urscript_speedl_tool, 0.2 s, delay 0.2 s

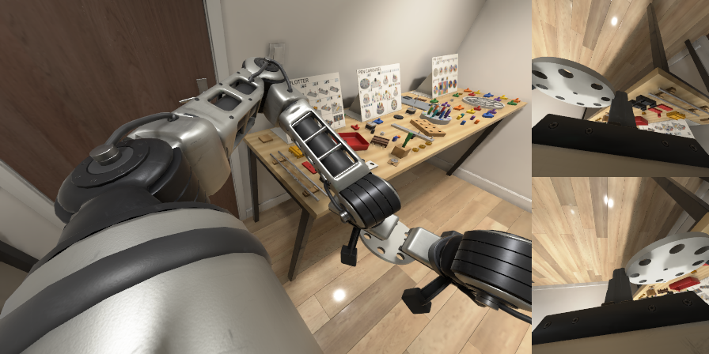R 327 368 161, 38 83 41, -73 0 68, 0. L 222 368 254, 37 83 42, -75 -1 67, 0. Base. Head 58 42. Camera 1272, 0 67 74, 100 0 0

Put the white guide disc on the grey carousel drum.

speedl(in_tool([0.000, 0.000, 0.000, 0.00, 0.00, 0.00]), a=5) # right
rq_move(254) # right
speedl(in_tool([0.000, 0.000, 0.000, 0.00, 0.00, 0.00]), a=5) # left
rq_move(254) # left
set_base([0.037, 0.000, -0.02])
set_head([0.00, 0.00])
